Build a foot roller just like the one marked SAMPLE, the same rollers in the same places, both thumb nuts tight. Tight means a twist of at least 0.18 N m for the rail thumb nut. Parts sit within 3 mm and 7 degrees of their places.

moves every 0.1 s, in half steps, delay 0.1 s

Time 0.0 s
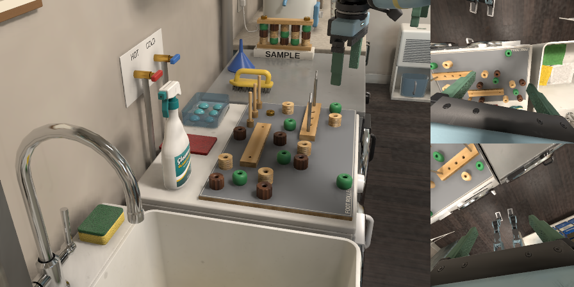C529 R643586580499600500554501584110e697556630 L571594495500600500447500415110e618539434

hold
B504498499
B513495497
B526490495
B538484492
B547480490
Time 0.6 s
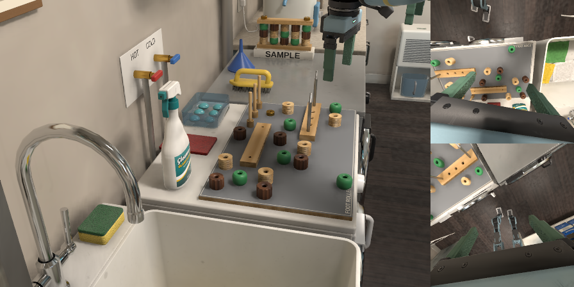C529 R638586589499600500555500584110e692556640 L565593505500600500446500416110e610540444

B553478489
B555477489
B552478489
B548480490
B541483491
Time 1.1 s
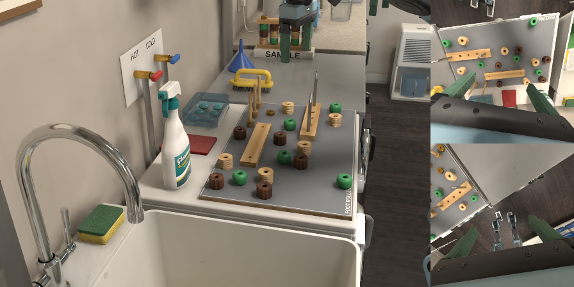C529 R623586620499600500558501581110e680556667 L547594539500600499442500418110e590539475

B530488493
B518493496
B506497499
hold
hold
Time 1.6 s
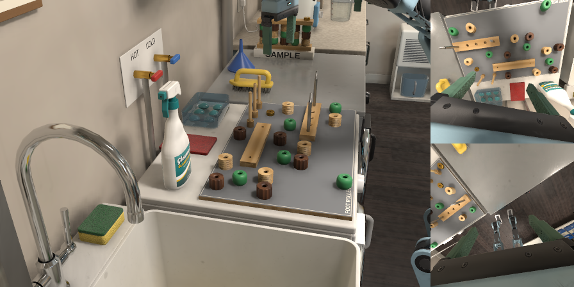C529 R620586629499600500559501580110e676556676 L542594549500600499441500419110e584539485

hold
hold
hold
hold
hold
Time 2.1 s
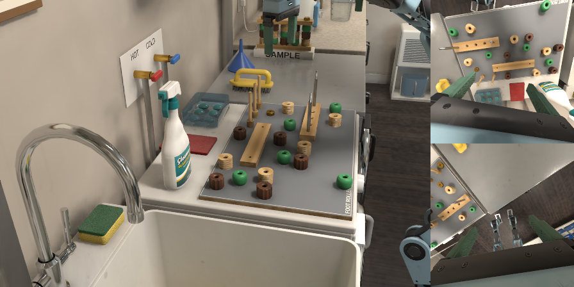C529 R620586629499600500559501580110e676556676 L542594549500600500441500419110e584539485

hold
hold
hold
L500500497
L499498493
L497496490500498500500
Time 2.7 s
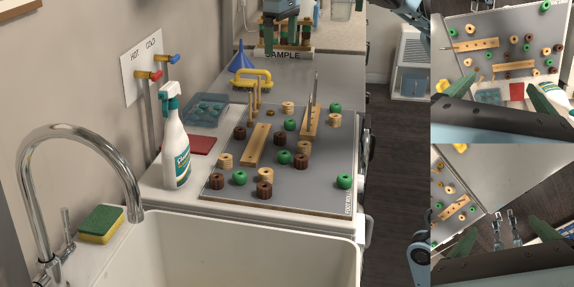C529 R620586629499600500559501580110e676556676 L542593548500600500441500419110e584540484

L495496484501496502500
L495496478e509498482
L496496473501496502500e512496480
L495494468501496502500e512498477
L495494463501496502500e513502472
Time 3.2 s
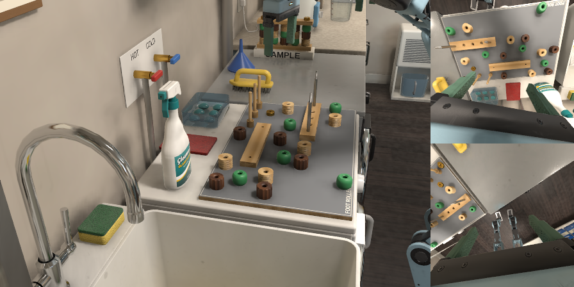C529 R620586629499600500559501580110e676556676 L541592542499600501444500417110e587539479

L496494460503494500500e516502469
L496496457503494500500e516506466
L496498454503494500500e517510463
L498500453504494502500e518510462
L499504452506496501500e521512460
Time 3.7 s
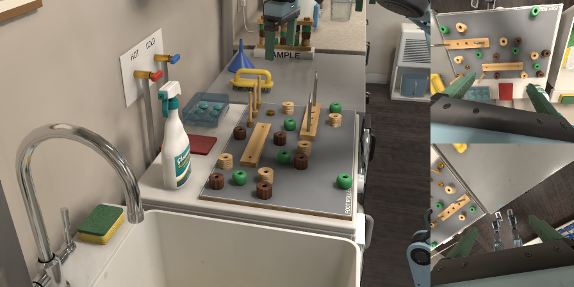C529 R620586629499600500559501580110e676556676 L540592530498600504449502414110e591542469

L501506450506496498500e521516460
L504510451507496497500e519522459
L508512455507496497500e520524458
L510518458507496497500e520526461
L511522463509498495500e517536461
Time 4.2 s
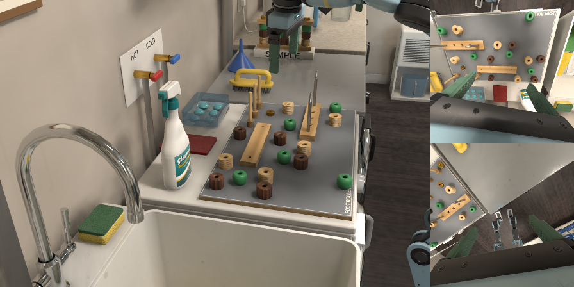C529 R620586629499600500559501580110e676556676 L541594518500599511452509413110e596546460

L510526468509500495500e515536465
L513530474512502496500e514540466
L517532483512504496500e510546468
L519534492512508493500e505550475
L518536501512510493500
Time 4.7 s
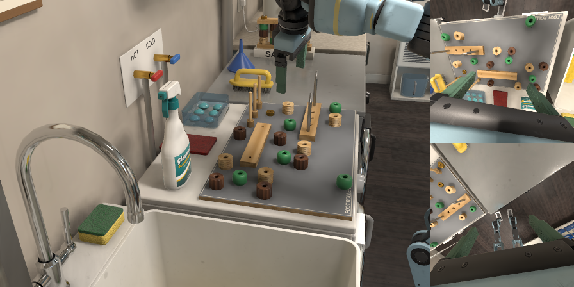C529 R620586629499600500559501580110e676556676 L545603511506597523450523417110e600560449

L519538511513510494500
L520536522513512494500e494556489
L522536531513516494500e487558497
L524534540513520494500e486556501
L526530545513522497500e479556506
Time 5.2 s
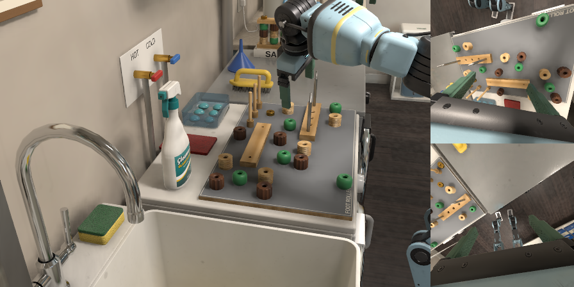C529 R620586629499600500559500580110e676556676 L551613518515593534441536428110e598575447

L526522554512524498500
L528520560512526498500
L529516561510526500500e472536523
L530510566511528501500e468532531
L533504566510530502500e466524535
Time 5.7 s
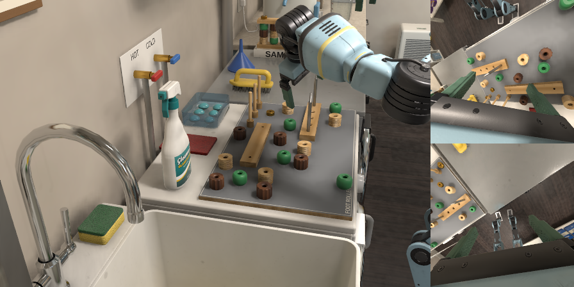C529 R620586629499600500559501580110e676556676 L559618535525589539425543450110e590587453

L536502566507530505500e466516538
L536498566505532506500e464510542
L536496564503532507500e464502545
L537494558502530509500e467498545
L537490552502530512500e470492545
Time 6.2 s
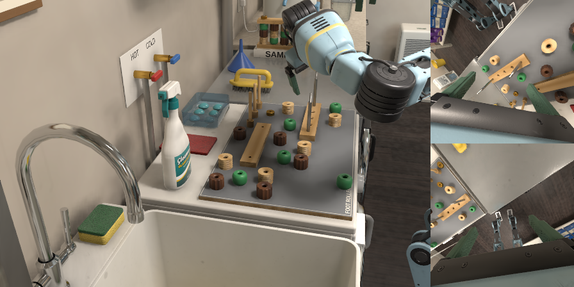C529 R620586629499600500559500580110e676556676 L569617552530589534411539476110e581589465

L537490549502532512500e471486547
L536488545499530511500e472480545
L534488539497528513500e475474546
L532490533496528514500e478474543
L528490529494526515500e481470541
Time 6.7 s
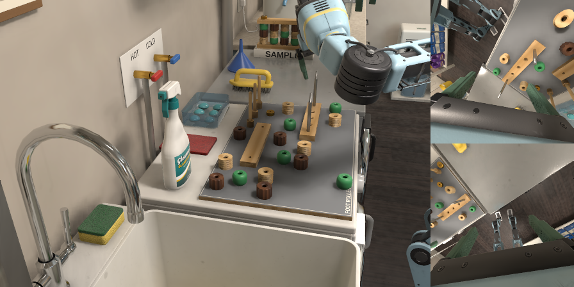C529 R620586629499600500559501580110e676556676 L579614564527593523404528503110e574584477

L527490524494524515500e485466538
L524490520494522515500e489462534
L521492516493520513500e491464533
L518492513493518513500e494462531
L515494509493516513500e497462525
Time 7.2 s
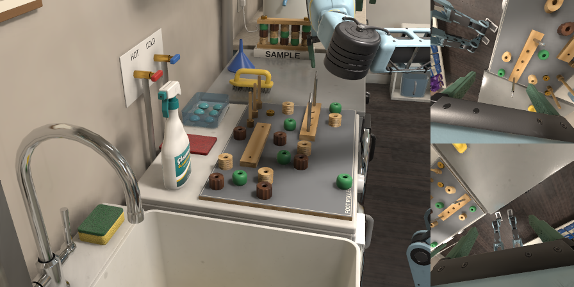C529 R620586629499600500559501580110e676556676 L585612569518598512403515521110e570574487

L512492506493516513500e499462524
L511494504493514513500e499468524
Re499500498 L508496504494512512500e501470520
L505494503493510511500e503468516
L506496501495508509500
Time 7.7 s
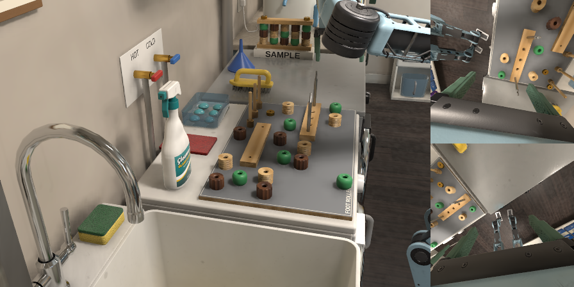C529 R620586629499600500559500580110e676556676 L588610570507600504406505533110e571564492

L503496500495508509500e502480509
L502498499495506507500
L503498500497504505500e503482507
L502498499498504504500
hold
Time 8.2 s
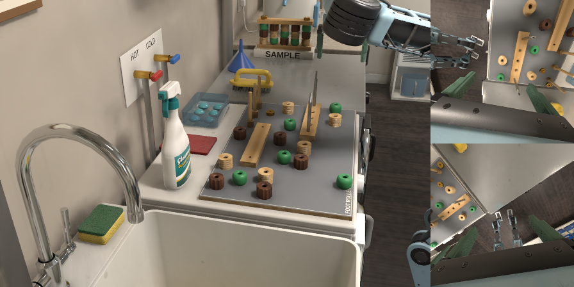C529 R620586629499600500559501580110e676556676 L588610570500600500407500538110e571560495

L500500500
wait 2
L502518499494502502460
L502540499485506504460
L500564500481508508460
L499582498476510512460e490510554
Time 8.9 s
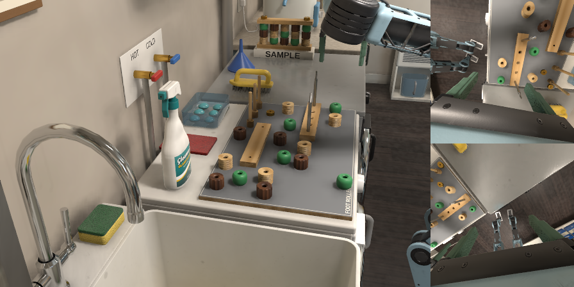C529 R620586629499600500559501580110e676556676 L589616570498600493409501541086e570562500

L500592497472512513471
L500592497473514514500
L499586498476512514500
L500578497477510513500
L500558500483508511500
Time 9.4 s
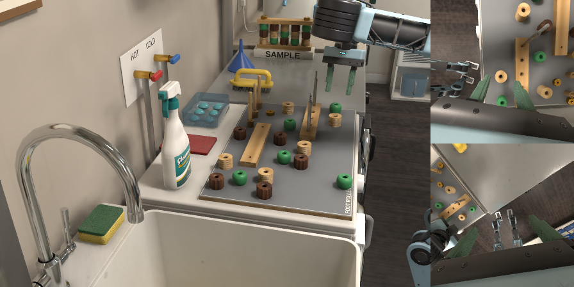C529 R620586629499600500559501580110e676556676 L588640569483594470414501551050e568569519

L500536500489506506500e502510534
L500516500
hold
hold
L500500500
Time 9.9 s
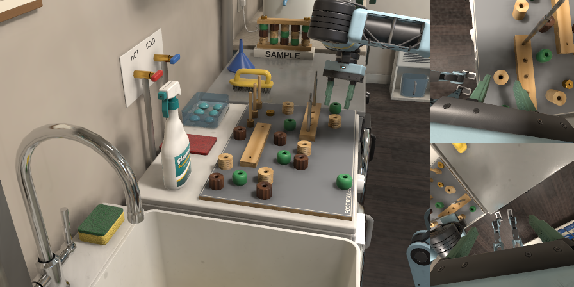C529 R620586629499600500559501580110e676556676 L588647569479591464416501554050e568570524

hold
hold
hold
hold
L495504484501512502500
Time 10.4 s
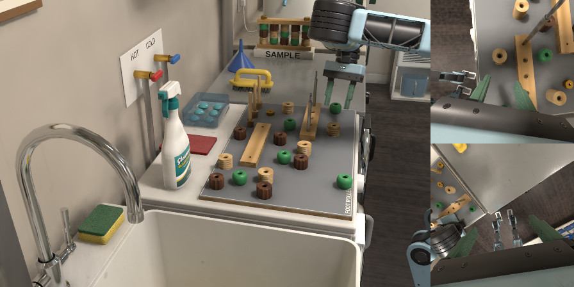C529 R620586629499600500559501580110e676556676 L588647569479591465416501554050e568570524

L490506465501524502500
L484510446501534502500
L480512437500540500500
L483510447500534500500
L491506466500522500500
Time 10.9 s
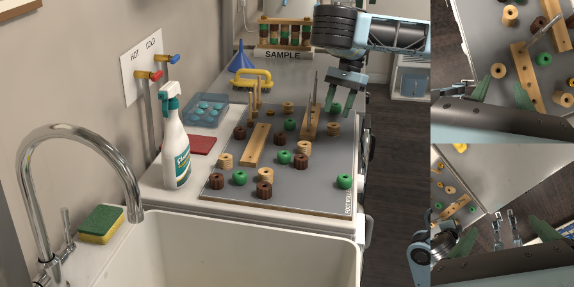C529 R620586629499600500559501580110e676556676 L584649557470591472433500575050e567571507

L497502484498512501500
hold
L498500501500500500500
hold
L500502500
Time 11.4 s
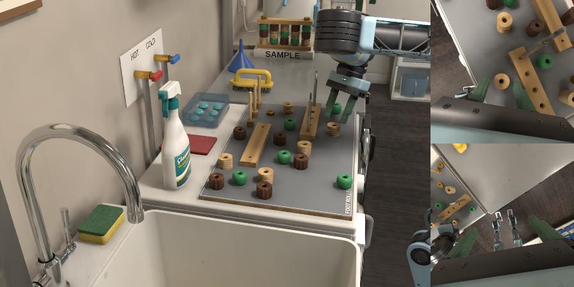C529 R620586629499600500559501580110e676556676 L584650554467591475439500580050e567571505

L500518500
L500534500e496514508
L500538500e497514513
L500534500
L500522500
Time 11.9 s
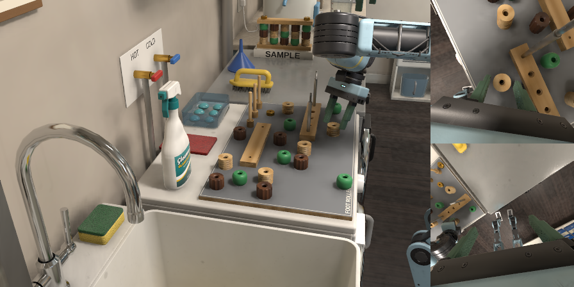C529 R620586629499600500559501580110e676556676 L583656554467591475439500579050e567575507

L500512500
L500504500
hold
hold
L500500500500498500479
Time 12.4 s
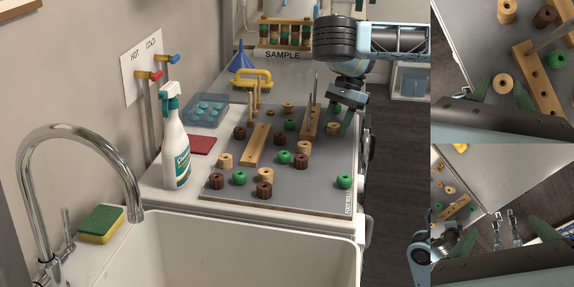C529 R620586629499600500559501580110e676556676 L584659554467591475439500580050e567576507

hold
hold
hold
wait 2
L497480500500502500490
L493458501
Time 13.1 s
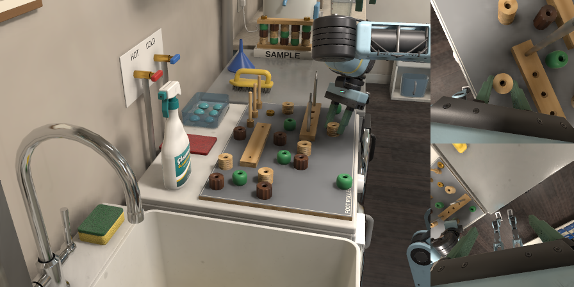C529 R620586629499600500559501580110e676556676 L583657554467591475439500579036e567575507

L482432499
L472412500
L466404499e514448460
Re503498500 L463406499e516452466
L464412500e516460472
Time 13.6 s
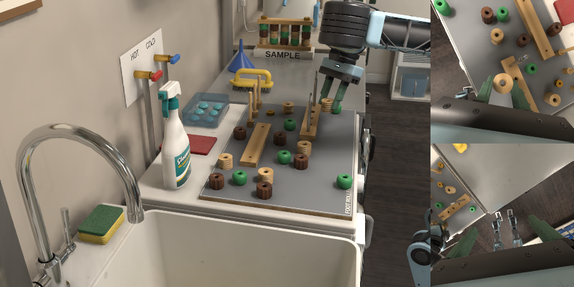C529 R620586629499600500559501580110e677555676 L576634554467591475439500579036e570563497

L469422500
L476436502
L484462500
L492484499
hold
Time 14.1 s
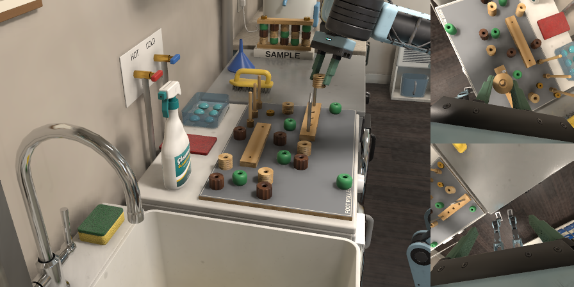C529 R620586629499600500559501580110e677556676 L570620554468591475439500579036e572558493

L500500500
hold
L499500498
L487504493
L473512486
L473520486
L481524489
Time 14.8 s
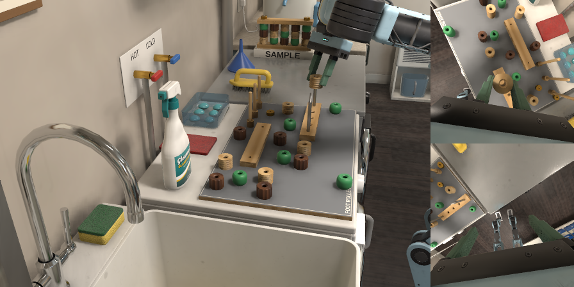C529 R620586629499600500559501580110e677556676 L566622552468591475439501579036e572561490

L491524495
L497526500
L500532500e497508505
L500538500e496508508
L500538500
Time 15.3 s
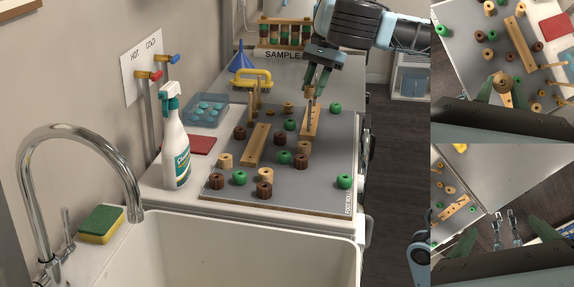C529 R620586629499600500559501580110e677556676 L564630551467591474439501579036e571564490

L500538500
L501552502
L501570502
L500574500
L500568500e493526516
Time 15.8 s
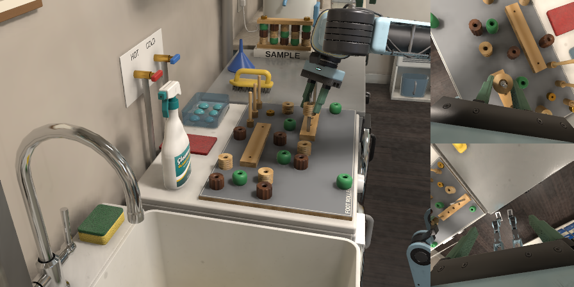C529 R620586629499600500559501580110e677556676 L565645551468591474439501579036e569571493

L500550500502500499500
L500530500
L502514499
L500502500
hold
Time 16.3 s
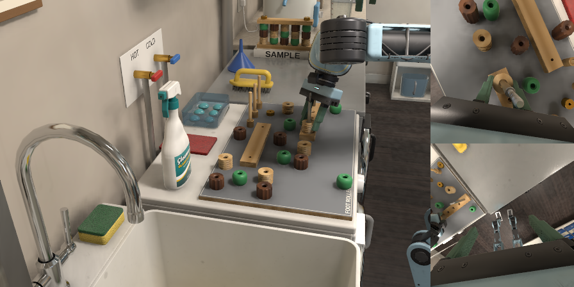C529 R620586629499600500559501580110e677555676 L564654551468591475439500579036e568574495

hold
L500500500500500500514
hold
hold
hold
L500496500
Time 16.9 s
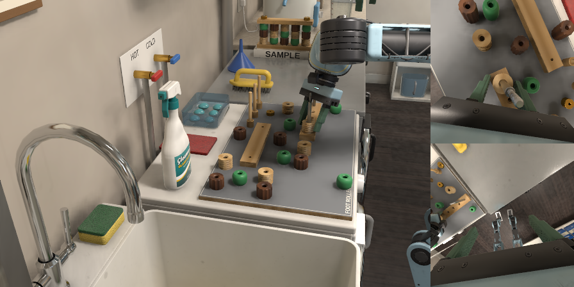C529 R620586629499600500559501580110e677555676 L564654551468591475439500579050e568574495

L499478498
L499454498
L500424497
L498402494e512458477
L497394490498502501500e518452475
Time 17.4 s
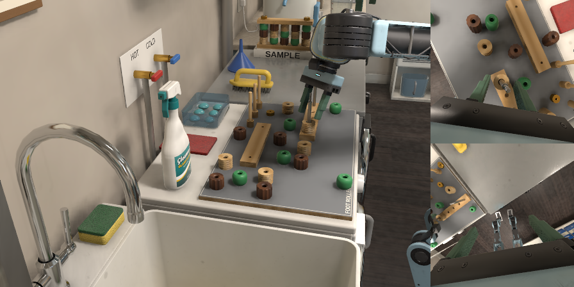C529 R620586629499600500559501580110e677555676 L564638550468591475439500579050e570567490

L497398487
L495420478500504500500
L490448469500506500500
L486496454500510500500
L483540444500512500500
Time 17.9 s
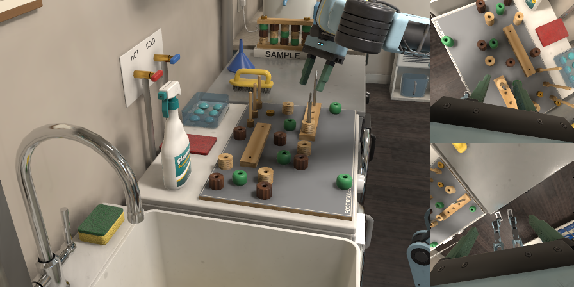C529 R620586629499600500559501580110e677555676 L562621543466591477444500583050e576564479

L482574443497512500500
L484588446498512501500
L487590452500510500500
L490584459500508500500
L493564472
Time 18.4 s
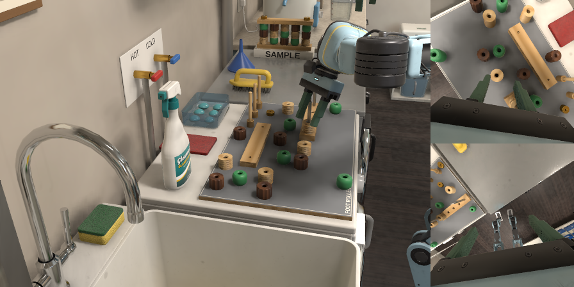C529 R620586629499600500559501580110e677555676 L558644529464591480453501588050e581577464

L496542485500502500500
L498520494500502500500
hold
hold
L500518500
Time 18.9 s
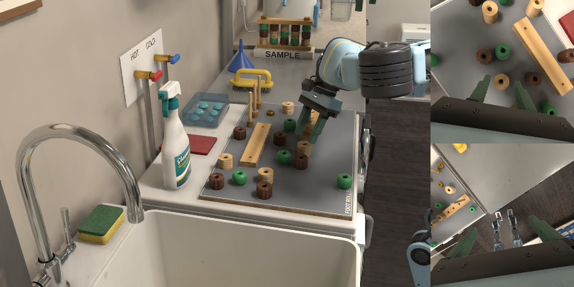C529 R620586629499600500559501580110e677555676 L558650527464591480454501589050e582579463

L500536500
L500540500
L500534500e497518503
L502524499
L500512500
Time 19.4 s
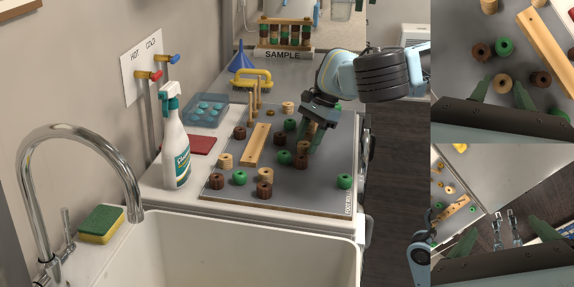C529 R620586629499600500559501580110e677556676 L558659526464591480454501589050e581583464

L498504501501500502500
hold
hold
L500500500502500499479
hold
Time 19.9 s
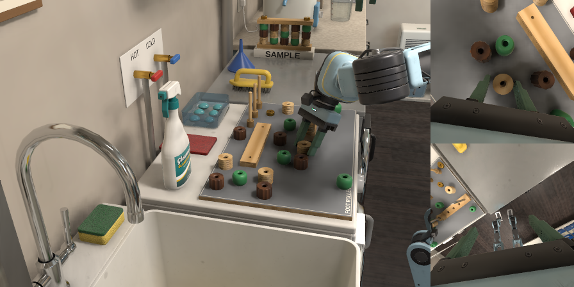C529 R620586629499600500559501580110e677555676 L558659527464591481454500589048e581583464

hold
hold
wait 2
L501480502498500501490
L503458503
L503434510
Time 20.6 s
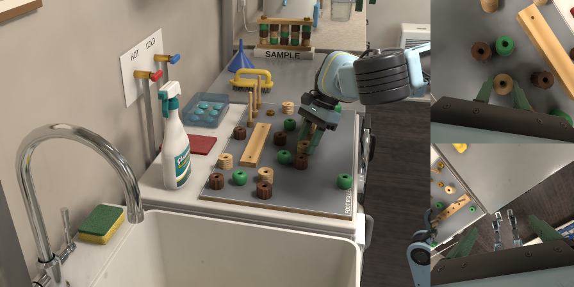C529 R620586629499600500559501580110e677556676 L558658527464591481454500589037e581583464

L507416518500502500500
L509406527
L512408534499504498500
L516410541499506498500e481458534
L519418549500506500500e482452545
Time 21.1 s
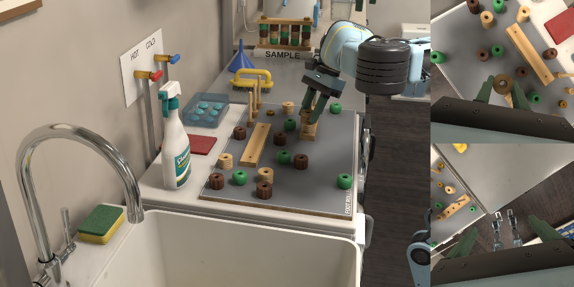C529 R620586629499600500559501580110e677555676 L560633534463591482456500590036e579574468

L524432565500506500500
L529452577499508498500
L533470589500510500500
L535490595500510500500
L535502595500512500500e479472602
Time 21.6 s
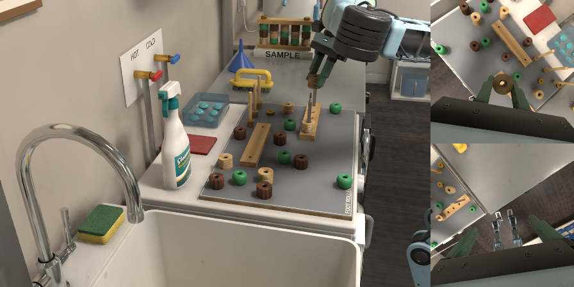C529 R620586629499600500559500580110e676556676 L568619554462591484463501593036e571563490

L535506595502512499500e488476603
L537508594502510499500e493484603
L536508592502512499500e498494599
L532506587501512502500e503494590
L529506577501510502500e509494581
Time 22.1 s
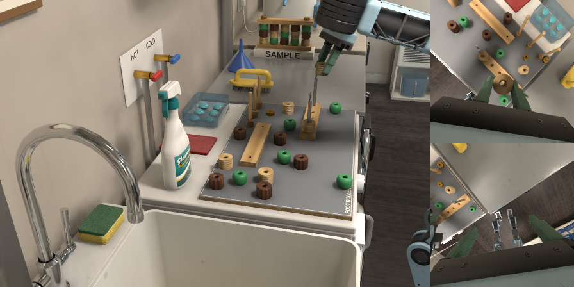C529 R620586629499600500559500580110e677556676 L578620580461591488473501596036e570559518

L521502558
L513502536502504499500
L507502518
hold
hold
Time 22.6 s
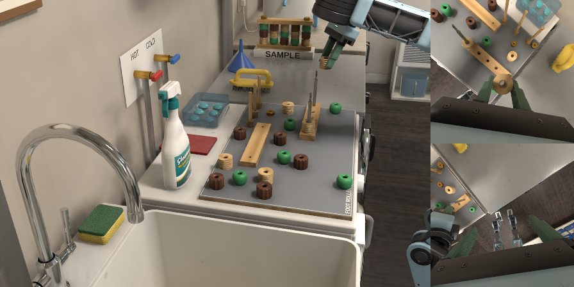C529 R620586629499600500559501580110e677556676 L582621592460591491478500598036e571559527

hold
L486504509
L474508519
L472514520
L479518515
